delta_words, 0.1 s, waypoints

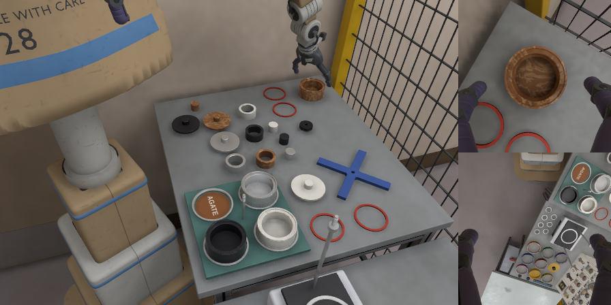R -179 154 342, 0 100 0, 78 0 63, 126, tips 0 -74 146, 0 74 147. L 284 660 1077, 27 91 32, 75 0 -66, 114, tips 0 66 146, 0 -65 147. Base. Camera 740, -1 69 72, 100 1 0

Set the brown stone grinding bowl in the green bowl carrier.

R left 1 down 1 tipaway 0 L right 6 down 9 away 6 tipaway 0 close 1 B500500499
